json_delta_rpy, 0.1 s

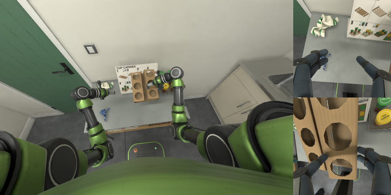R 545 -106 1084, 23 27 -94, 10 -96 -25, 71, tips 0 -44 144, 12 43 146, -12 43 146. L 529 252 1075, 49 1 -87, 4 -100 1, 70, tips 0 44 144, 12 -43 145, -12 -42 145. Base. Head -6 60. Camera 100 -6 1716, 50 -5 -87, -10 -99 0

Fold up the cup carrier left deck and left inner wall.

{"right": {"position": {"x": -0.2, "y": 0.6, "z": -0.4}, "grip": 0.44}}
